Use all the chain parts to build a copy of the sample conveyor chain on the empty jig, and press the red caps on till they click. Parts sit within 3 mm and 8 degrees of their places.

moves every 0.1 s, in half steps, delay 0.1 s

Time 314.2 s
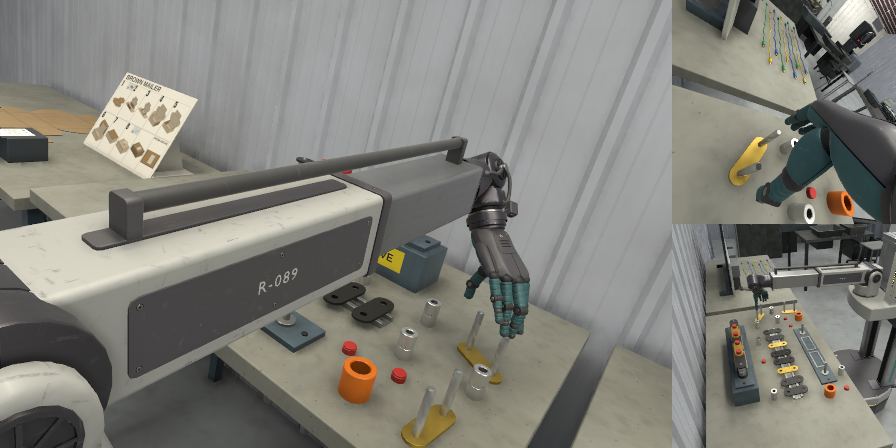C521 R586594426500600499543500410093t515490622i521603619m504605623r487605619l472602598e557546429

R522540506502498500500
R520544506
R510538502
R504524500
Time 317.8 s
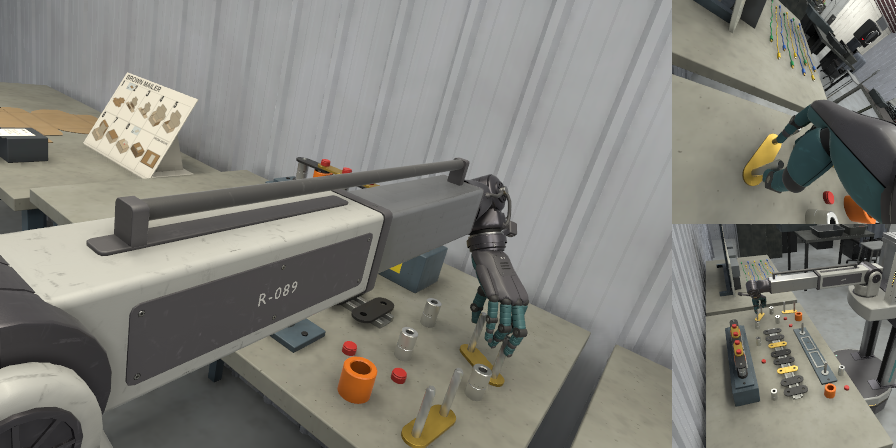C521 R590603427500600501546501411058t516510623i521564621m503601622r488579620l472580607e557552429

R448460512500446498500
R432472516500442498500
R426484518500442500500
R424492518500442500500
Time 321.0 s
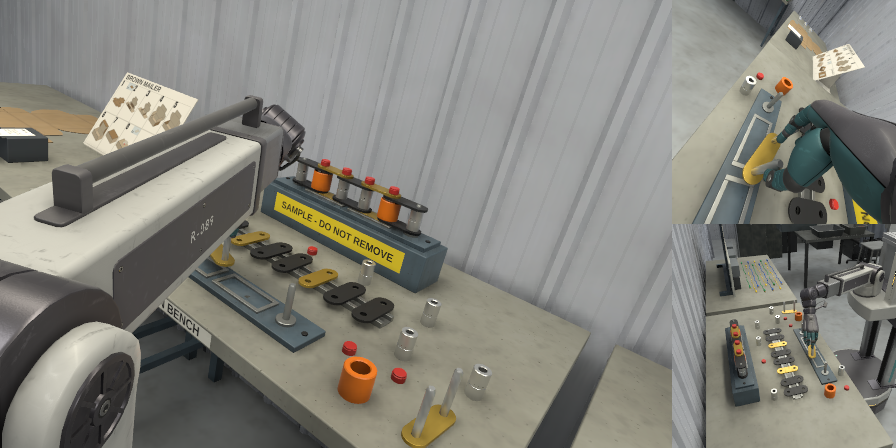C521 R460593461502600500427501568057t515510623i521564621m504601622r488579620l472580607e478545421

R468508510498470502500
hold
hold
R504498500500500502500
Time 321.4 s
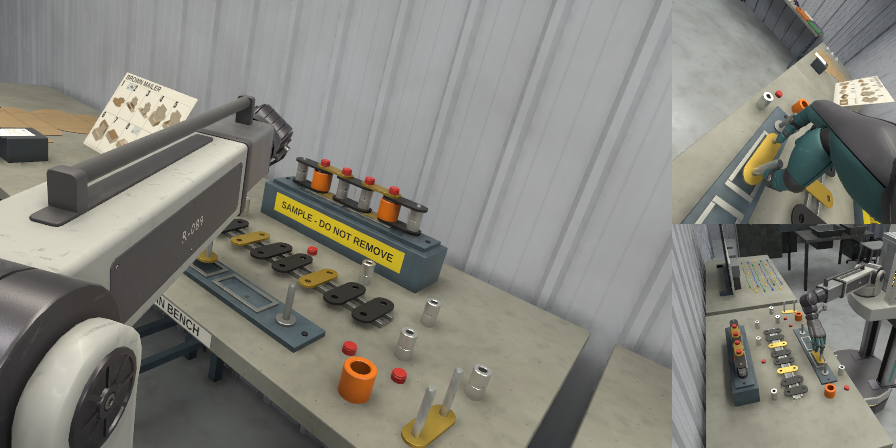C521 R454595462501600500416501554057t515510623i521564621m504601622r488579620l472580607e476546426

R502498500
hold
hold
hold
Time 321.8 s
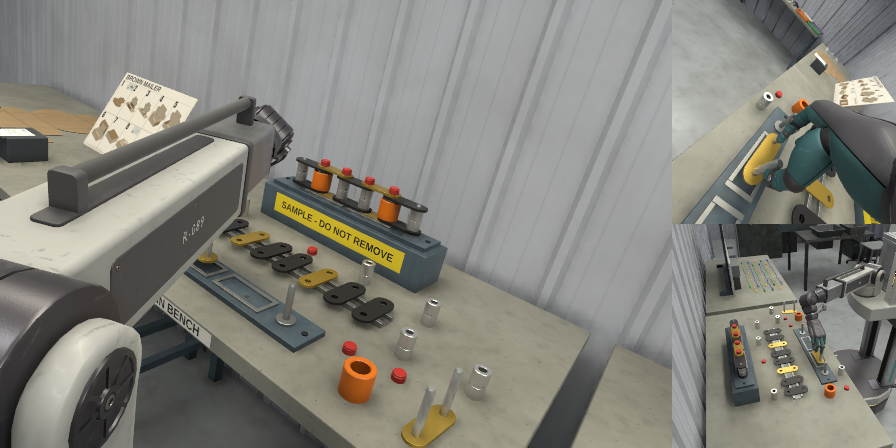C521 R454595462501600500416501554057t515510623i521564621m504601622r488579620l472580607e476547426

hold
R502502500490498488500
R500506502482494478500
R500506502486496484500
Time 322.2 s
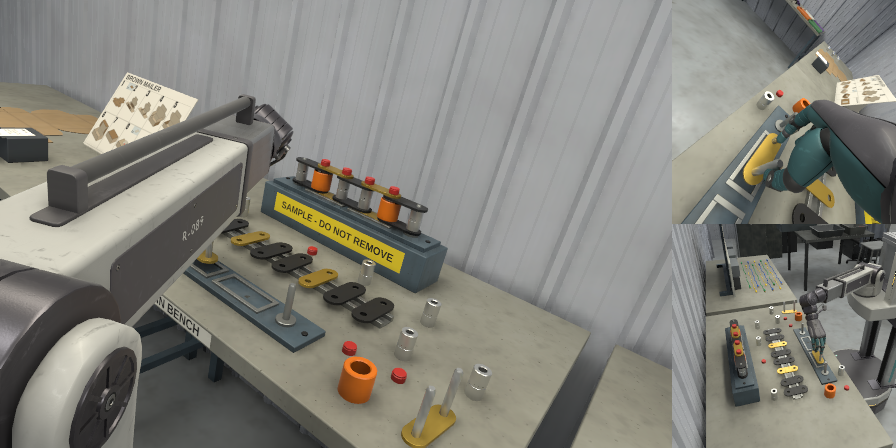C521 R454596462507600495415508553057t515510623i521564621m504601622r488579620l472580607e473545429

R500506502
R498504502
R498504502
R498504502
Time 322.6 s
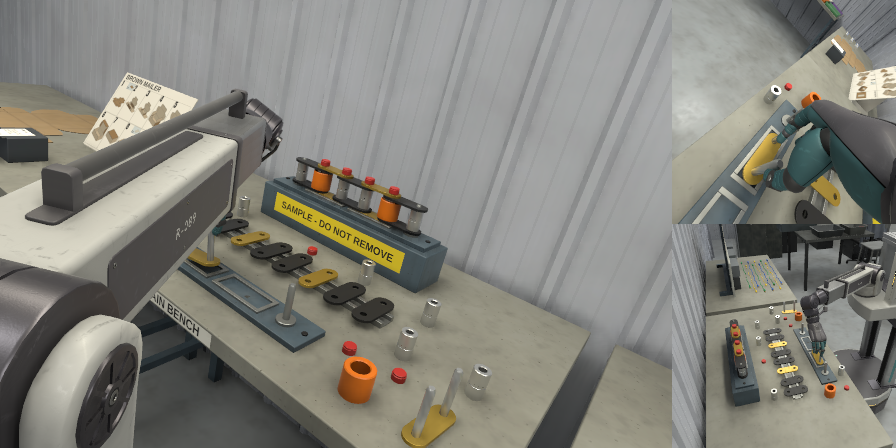C521 R454598463511599491415515551057t515510623i521564621m504601622r488579620l472580607e472546431

R498502504
R502502502504500504500
R506502498506500506500
R506504494508500510500
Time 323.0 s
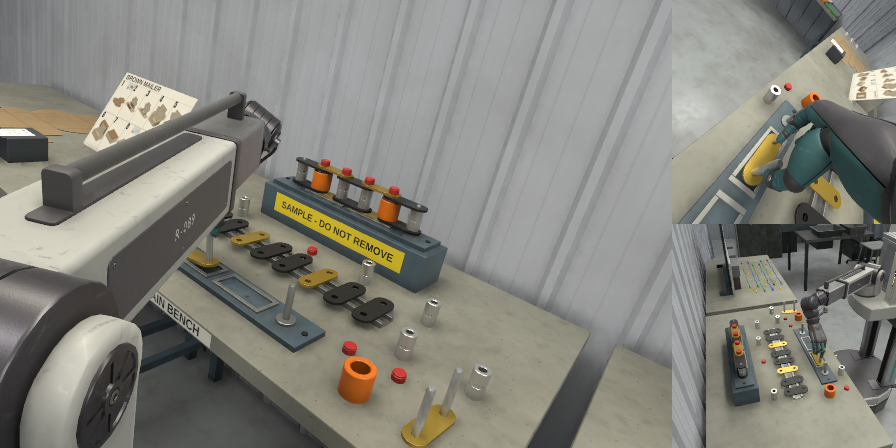C521 R453599463510599492415512551057t516510623i521564621m504601622r488579620l472580607e473547430

R508506494508500510500
R510506494508500510500t498517496
R508506496508500510500
R506504496
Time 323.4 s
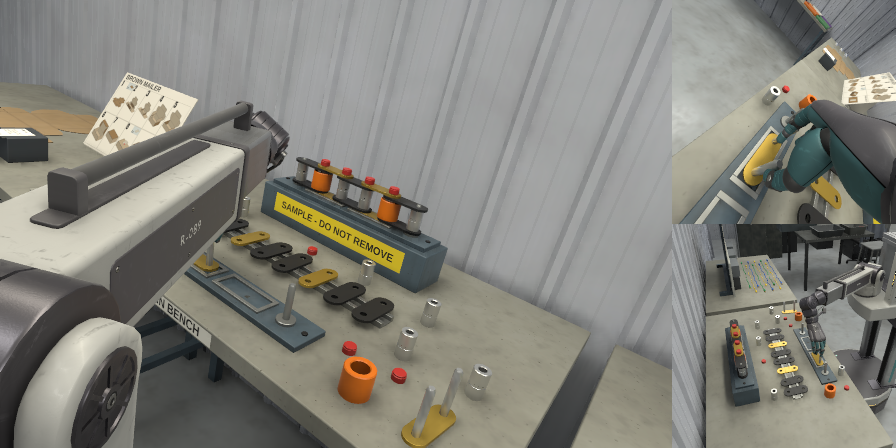C521 R454600462504600497415505552057t516510623i521564621m504601622r488579620l472580607e476550427

R504504498502500504500
hold
hold
Rm502480500
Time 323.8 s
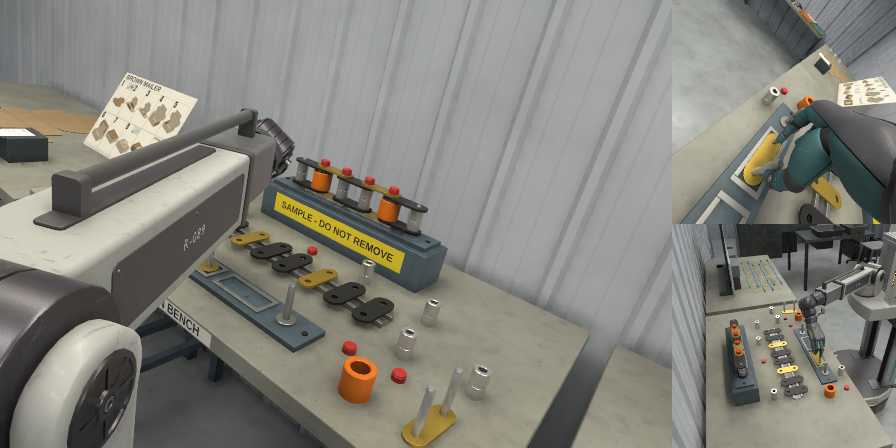C521 R455600462501600500415501552057t515510623i521564621m504601622r488579620l472580607e477551426

hold
hold
R502498500
hold
hold
hold
R502498500
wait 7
Rt498514498m501484501
R502500500t499505499m500494501
R502502498t500499500m500501500
Ri500501500r500501500l500501500
Rt500499500i500502500m501500500r500502500l500502500
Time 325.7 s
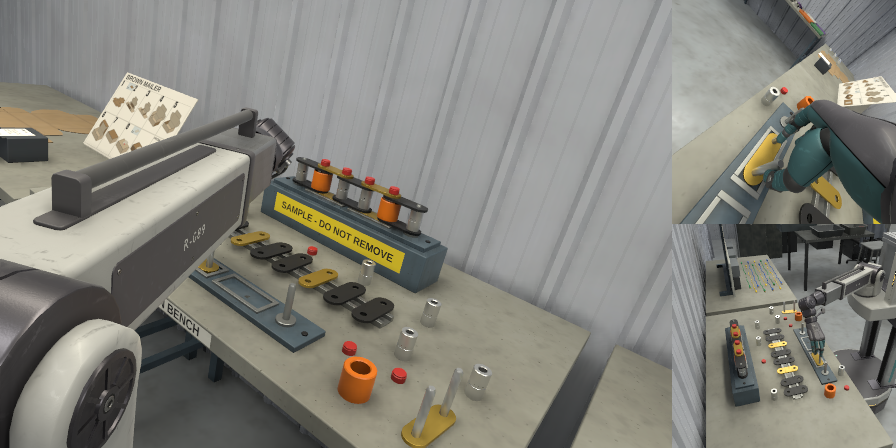C521 R455601462501600500415501552060t515509623i521564621m504603622r488579620l472580607e478551426

Rt500499500m501500500
Rt501497499i500503500m501502500r500504500l500503499
Rt501492499i500510501m500504500r500508500l501505499
Rt501489499i500517503r500514500l500508497
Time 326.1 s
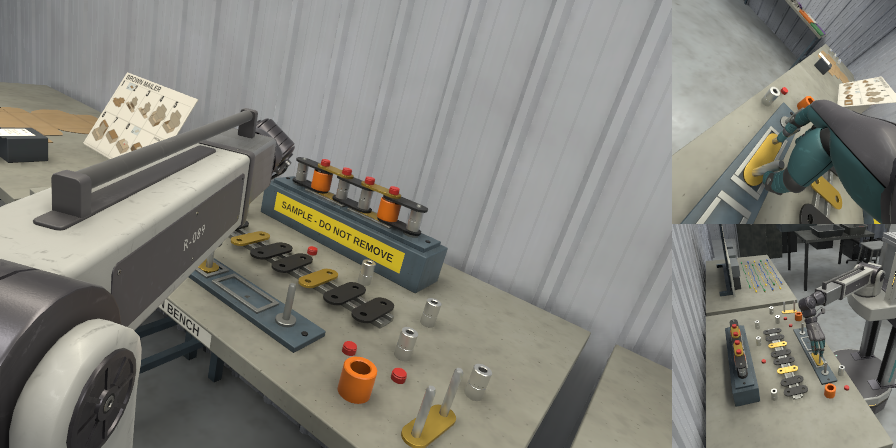C521 R455601462501600500414501552064t515507622i521566621m504604622r488582620l472583606e478551426

Rt500490500i500525501m500501501r500513500l500511496
Rt500491500i500525498m500499501r500514500l500510496
Rt500492500i500521496r500512500l500511495
hold
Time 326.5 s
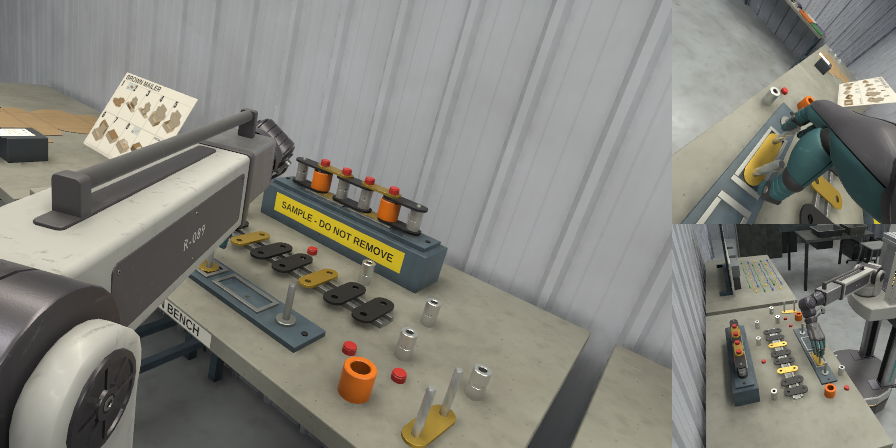C521 R455601462501600500414501552093t515493622i521597621m504606623r487601620l473596601e478551425

Rr500505499l499506497
R502498500
R502482500
R502462500i500501500
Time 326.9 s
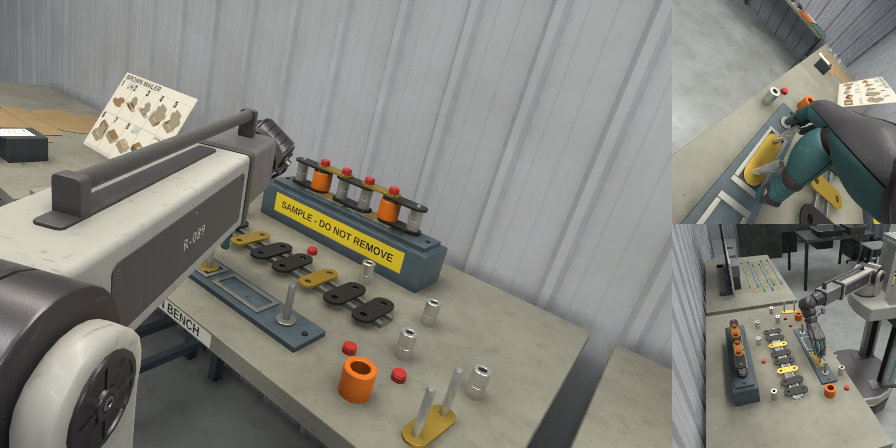C521 R455599462501600500414501552093t515490622i521603619m504606623r487606619l472602598e478550425

R502448500
R502444500
R504462500
hold
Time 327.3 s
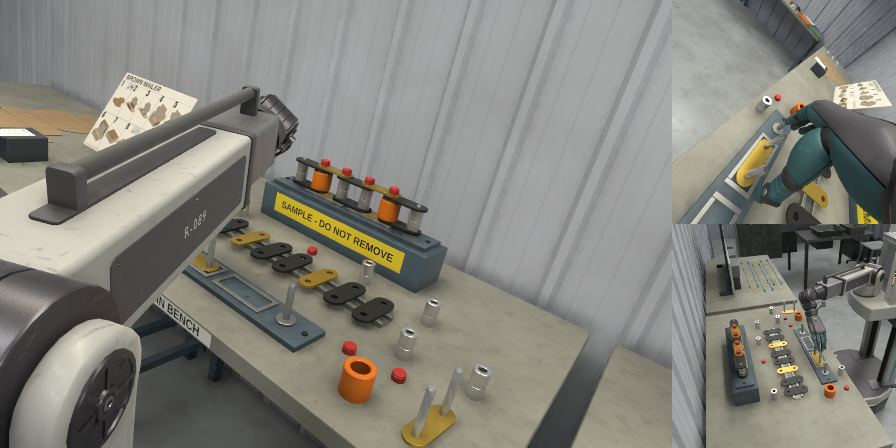C521 R455589462501600500414501552093t515490622i521603619m504606623r487606619l472602598e478542426

hold
R502500500
hold
B498503500
B494509500
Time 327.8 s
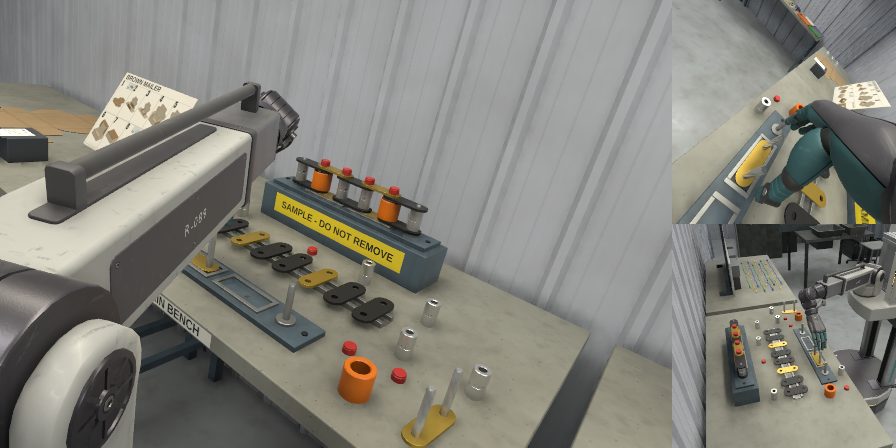C521 R455589462500600500414500552093t515490622i521603619m504606623r487606619l472602598e477541426

B489516500
B485522500
B482528500
B478533500
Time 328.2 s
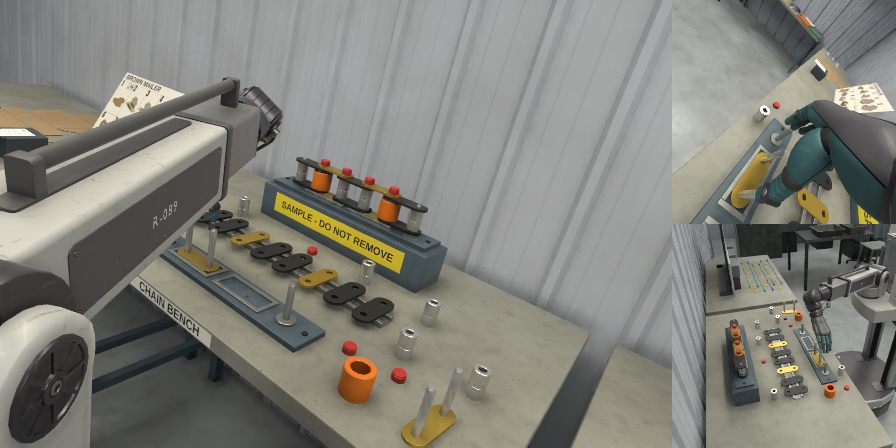C521 R444589463500600500414500552093t515490622i521603619m504606623r487606619l472602598e466542428

B475537500
B473540500
B471542500
B470544499
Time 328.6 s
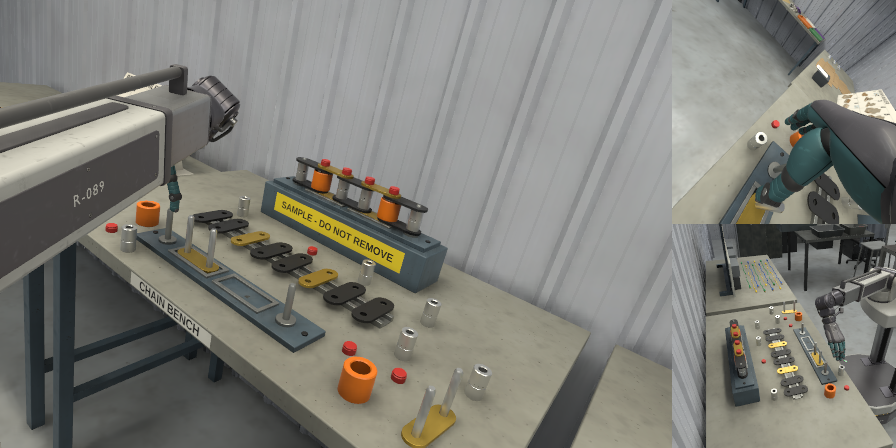C521 R423589467500600500414501552093t515490622i521603619m504606623r487606619l472602598e446542431

B471543499
B473542500
B474539500
B476535500
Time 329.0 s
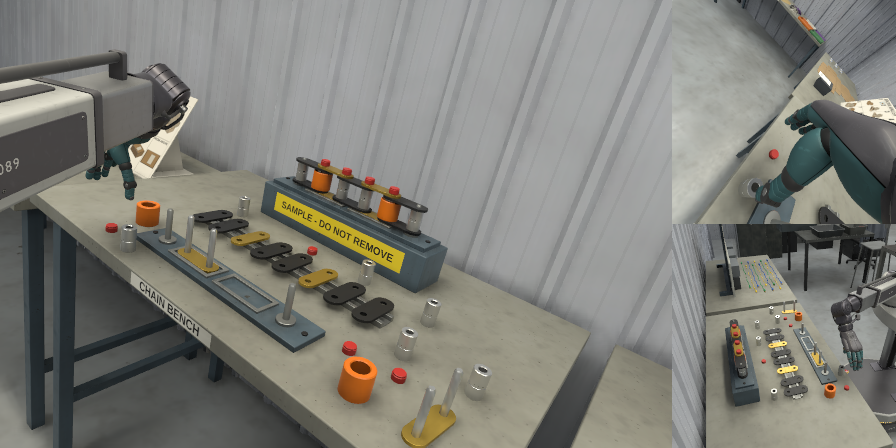C521 R402589470501600500415501552093t515490622i521603619m504606623r487606619l472602598e425541434

B479531500
B483526500
B487519500
B492512500
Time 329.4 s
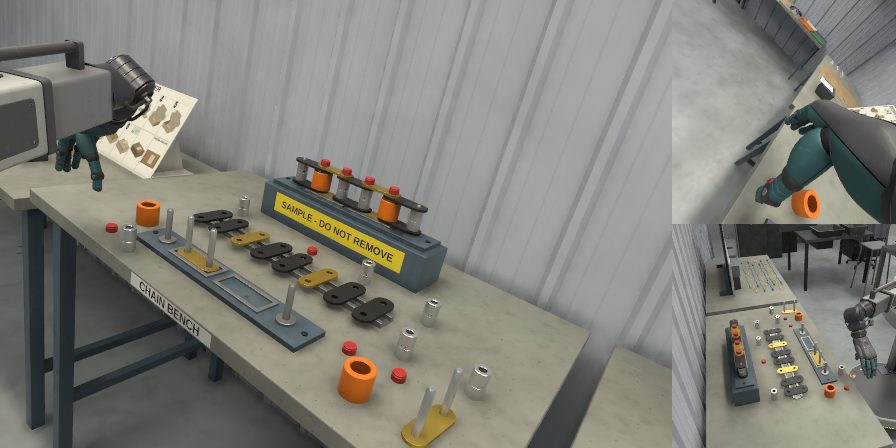C521 R388589473501600500415501552093t515490622i521603619m504606623r487606619l472602598e411541436

hold
hold
hold
hold
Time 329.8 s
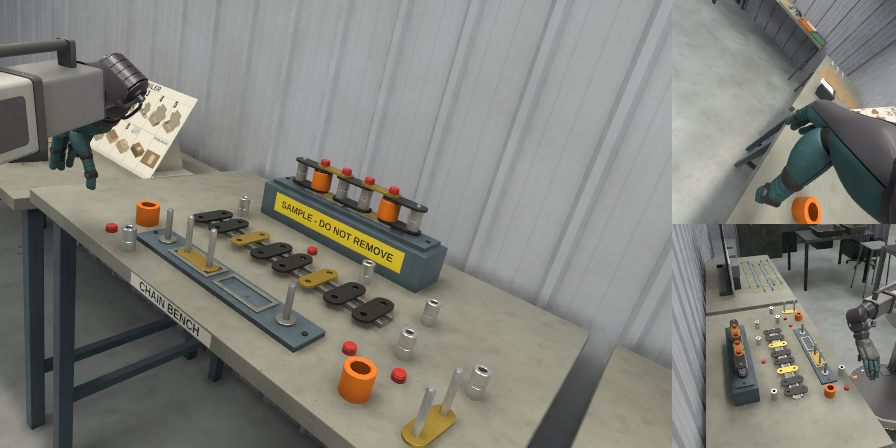C521 R387589473500600500415500552093t515490622i521603619m504606623r487606619l472602598e410541437

hold
hold
hold
R538500482500510500500
R574502462500520500500
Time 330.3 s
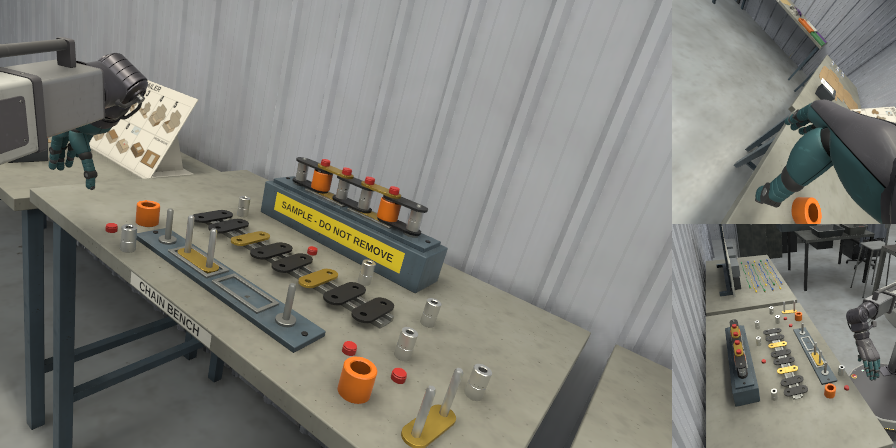C521 R388589472501600500415501553093t515490622i521603619m504606623r487606619l472602598e412542435

R598502448500528500500
R606502444500530500500
R612502442500532500500
R614504440498532500500
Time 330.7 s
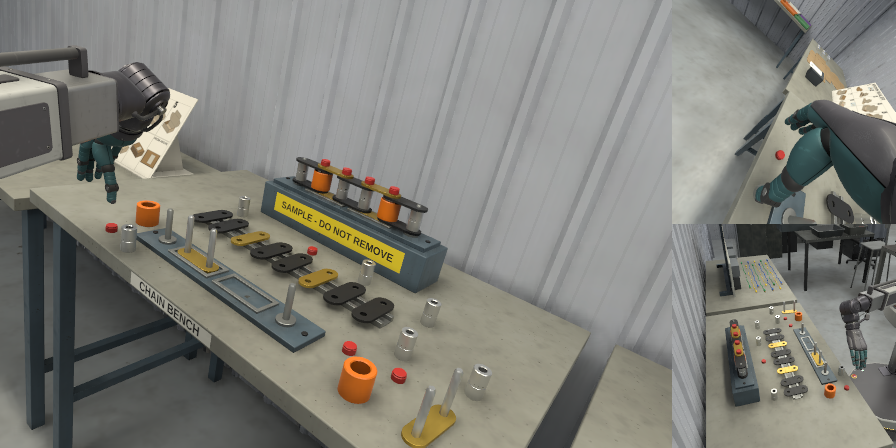C521 R409589461500600500428500569093t515490622i521603619m504606623r487606619l472602598e427542418

R612504440498532498500
R612502442500532498500
R614502442500532498500
R616504440498532500500
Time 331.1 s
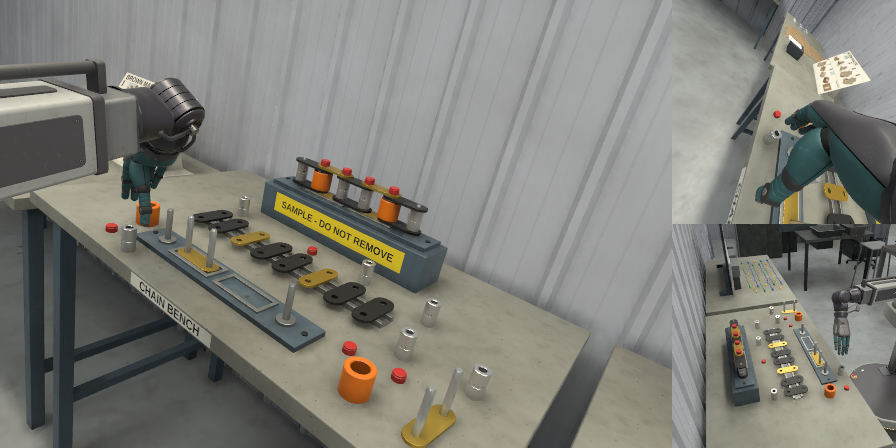C521 R433590448500600501447499585093t515490622i521603619m504606623r487606619l472602598e442543402

R614504442498532500500
R614502442498532498500
R614502442498532498500
R614504440498532498500
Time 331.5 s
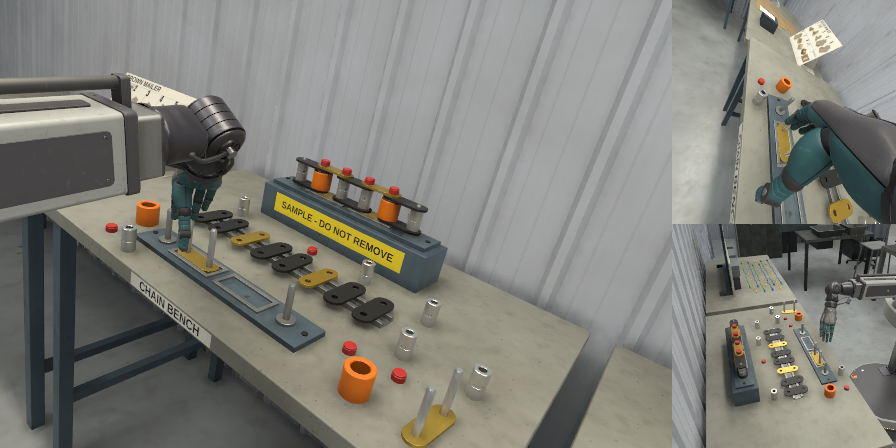C521 R457591435499600500468500595093t515490622i521603619m504606623r487606619l472602598e456544389

R614504440500532498500
R614504442500532498500
R614504442498532498500
R614504442498532498500
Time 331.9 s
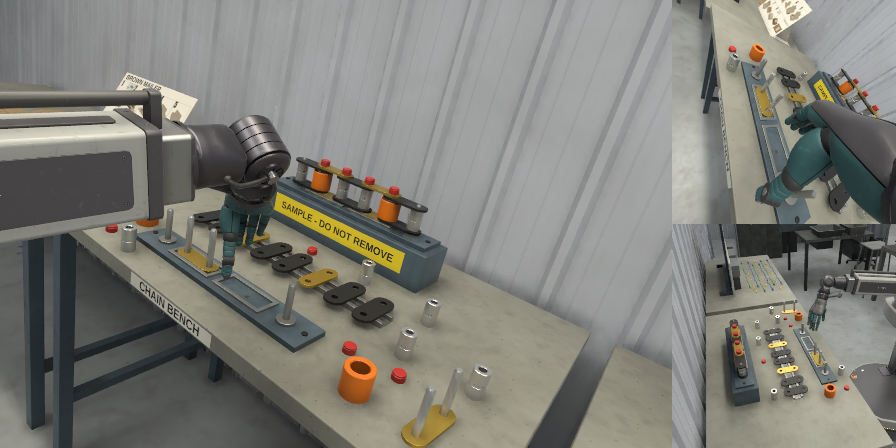C521 R481591423499600501492499600093t515490622i521603619m504606623r487606619l472602598e470544377

R614504442498532498500
R614504442498534500500
R614504442498534500500
R614504442498532498500
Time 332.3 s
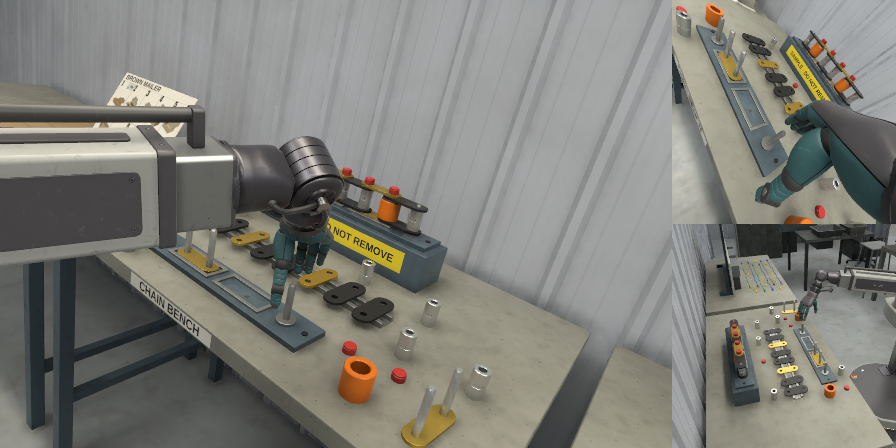C521 R505592410499600500516500599093t515490622i521603619m504606623r487606619l472602598e486545367

R614504442500532498500
R614504442500532498500
R614504442498532498500
R612504444498532498500
